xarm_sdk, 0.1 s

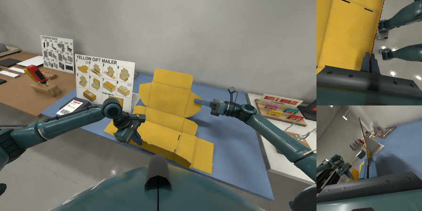R 526 -192 159, 44 90 -6, 76 -40 -51, 2. L 360 84 59, -15 -38 -91, -94 35 1, 3. Base. Head 0 45. Camera 111 0 541, 71 0 -71, 0 -100 0
right.set_servo_cartesian([526.0, -192.2, 159.5, -96.6, -59.4, -20.3])
right.set_gripper_position(18)
left.set_servo_cartesian([360.1, 84.4, 58.8, 179.3, -24.4, -110.2])
left.set_gripper_position(24)
base.move(0.0, 0.0, 0.0)
head.move(-0.1, 44.9)

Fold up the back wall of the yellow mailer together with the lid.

right.set_servo_cartesian([492.2, -179.4, 172.6, -93.0, -70.5, -19.4])
right.set_gripper_position(1)
left.set_servo_cartesian([362.1, 83.1, 58.4, 180.1, -24.1, -109.5])
left.set_gripper_position(3)
base.move(0.0, 0.1, 0.0)
head.move(-0.2, 44.9)
